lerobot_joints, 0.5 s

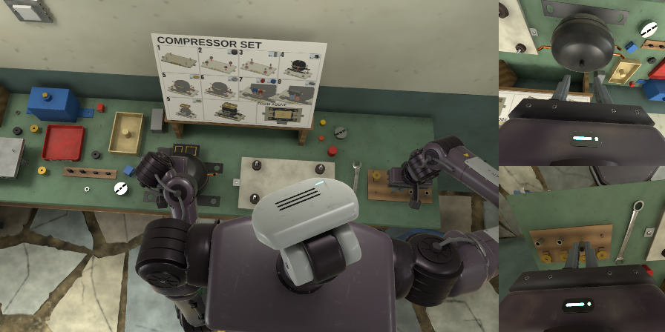R joints 59 71 -94 103 -58 -17 117, 368 -350 70, 0 0 -100, -1 100 0, 11. L joints -22 -8 10 139 43 -92 -56, 359 309 211, 41 0 -91, 0 100 0, 44. Torso joints 901. Base. Camera -20 76 1339, 32 2 -95, 6 -100 0
{"right_j1.pos": 58.9, "right_j2.pos": 70.8, "right_j3.pos": -94.2, "right_j4.pos": 102.8, "right_j5.pos": -58.5, "right_j6.pos": -16.7, "right_j7.pos": 117.3, "right_grip.pos": 10, "left_j1.pos": -22.3, "left_j2.pos": -8.1, "left_j3.pos": 9.8, "left_j4.pos": 138.7, "left_j5.pos": 43.2, "left_j6.pos": -92.4, "left_j7.pos": -55.6, "left_grip.pos": 40, "t1.pos": 901.0, "forward.pos": 0.0, "left.pos": 0.0, "turn_left.pos": 0.0}

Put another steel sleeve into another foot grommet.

{"right_j1.pos": 62.9, "right_j2.pos": 63.4, "right_j3.pos": -94.2, "right_j4.pos": 107.1, "right_j5.pos": -65.3, "right_j6.pos": -19.4, "right_j7.pos": 129.4, "right_grip.pos": 8, "left_j1.pos": -22.3, "left_j2.pos": -7.9, "left_j3.pos": 9.8, "left_j4.pos": 138.7, "left_j5.pos": 43.1, "left_j6.pos": -92.5, "left_j7.pos": -55.4, "left_grip.pos": 40, "t1.pos": 900.5, "forward.pos": 0.2, "left.pos": 0.1, "turn_left.pos": 0.0}
